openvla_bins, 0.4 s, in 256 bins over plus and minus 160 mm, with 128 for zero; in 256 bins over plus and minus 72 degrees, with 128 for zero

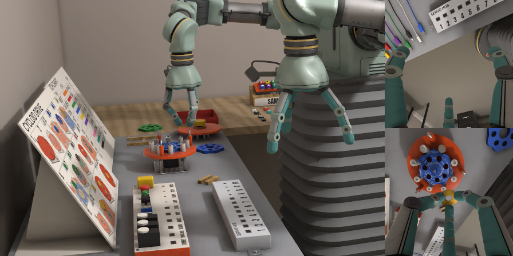R -18 -21 1626, 5 97 23, 100 -5 -4, 21, tips 0 -17 146, 17 9 147, -16 10 147. L 200 15 1112, 6 97 24, -21 -22 95, 142, tips 0 82 147, 71 -41 147, -71 -41 147. Base. Camera 494, -6 -97 -23

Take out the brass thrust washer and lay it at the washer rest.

183 148 110 128 128 128 11 128 128 128 128 128 128 128 128 128 128 128 128 128 128 128 255 128 128 128 128 128 128 128 128 128 128 128 128
